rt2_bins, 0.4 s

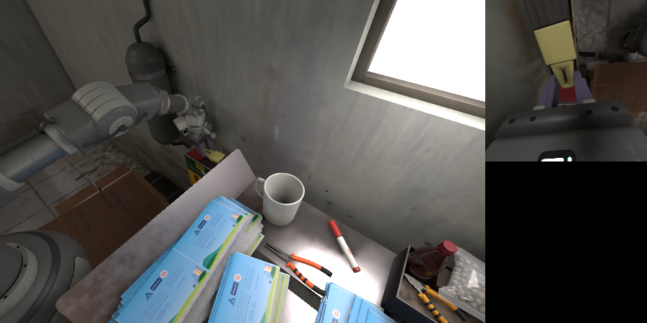R 476 500 758, 10 3 -99, -68 -73 -9, 31. Camera 538 -207 1399, 10 69 -71, 99 -13 1

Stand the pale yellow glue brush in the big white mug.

0 127 125 136 130 128 123 255
